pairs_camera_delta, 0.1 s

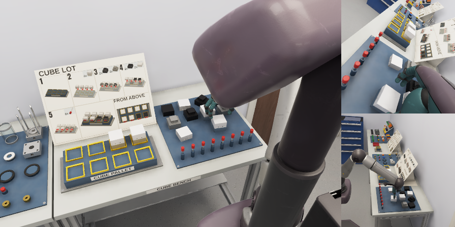R 197 -1 1088, 2 76 65, -98 13 -12, 64, tips 15 8 125, 24 86 126, 6 86 126, -10 40 66, -21 39 59. Base. Camera 1602, -2 -76 -65

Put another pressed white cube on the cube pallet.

position x=+0 y=+8 z=+7 thumb thumb_x=+0 thumb_y=+0 thumb_z=+0 index index_x=+0 index_y=-1 index_z=+0 middle middle_x=+0 middle_y=-1 middle_z=+0 ring ring_x=+0 ring_y=+0 ring_z=+0 little little_x=+0 little_y=+0 little_z=+0 | base forward=+0 left=+0 turn_left=+0.0
